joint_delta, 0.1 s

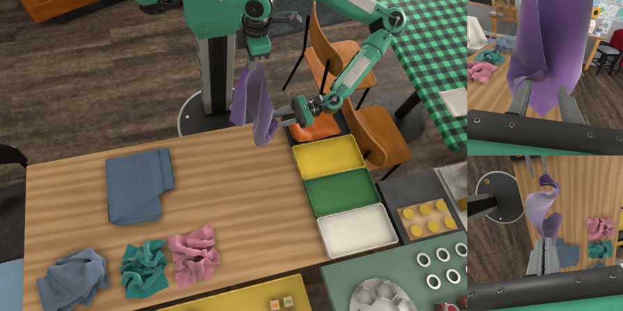R joints 149 15 -122 95 -35 80 -31, 493 -29 616, 1 0 -100, 100 -1 1, 2. L joints 60 58 -88 109 -17 35 -105, 494 100 278, 0 -99 -17, -100 0 0, 40. Torso joints 782. Base. Camera 1034 -239 1293, -39 13 -91, 25 97 3

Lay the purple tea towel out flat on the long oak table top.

R500500500500500500500501 L501497500500499497502500 B500500500
